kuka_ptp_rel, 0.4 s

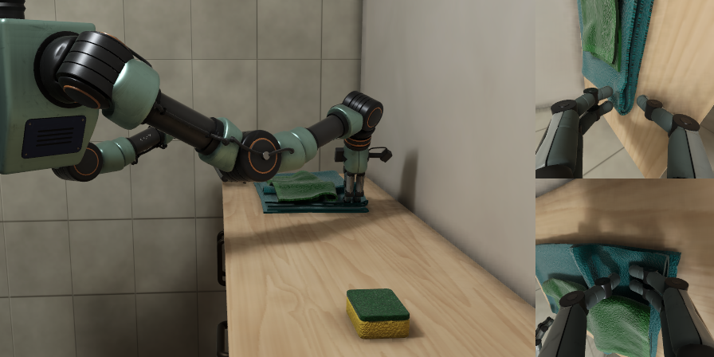R joints 54 15 54 -149 91 -50, 722 -297 33, 33 33 -89, -63 -62 -47, 11, tips 0 -15 145, 12 14 146, -12 13 146. L joints 41 -6 66 -154 64 143, 763 70 40, 63 -49 -60, -48 37 -80, 32, tips 0 25 145, 12 -24 147, -12 -24 147. Torso joints 682. Camera -521 -1102 348, 75 64 -19, 65 -76 0

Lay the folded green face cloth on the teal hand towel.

R: PTP_REL {A1 0.03, A2 0.01, A3 -0.08, A4 0.01, A5 -0.03, A6 -0.03}
R: GRIP(14.9)
R: SET_middle({middle_x 0.0, middle_y 1.2, middle_z 0.7})
L: PTP_REL {A1 1.36, A2 -0.33, A3 -0.44, A4 -0.56, A5 0.71, A6 0.72}
L: GRIP(32.4)
